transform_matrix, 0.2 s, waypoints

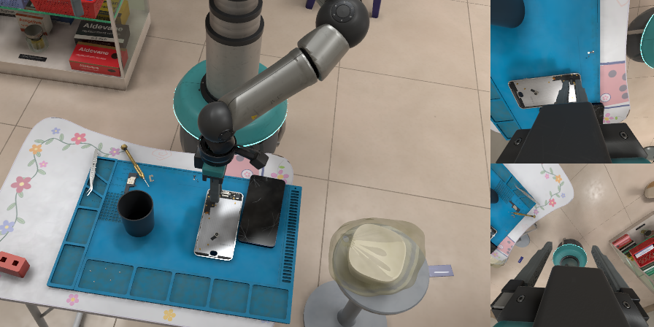R 431 14 926, 0 0 -100, 0 -100 0, 80. L 359 420 673, 0 0 -100, -74 -67 0, 12. Camera 695 875 1589, -38 -43 -82, -80 60 6
right matrix: 1.000 0.000 0.000 0.431 0.000 -1.000 0.000 0.014 0.000 0.000 -1.000 0.926; gripper: 0.080
left matrix: 0.673 -0.740 0.003 0.359 -0.740 -0.673 0.002 0.420 0.001 -0.003 -1.000 0.673; gripper: 0.012

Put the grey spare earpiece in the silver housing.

left matrix: 0.669 -0.744 0.002 0.359 -0.744 -0.669 0.001 0.420 0.001 -0.003 -1.000 0.669
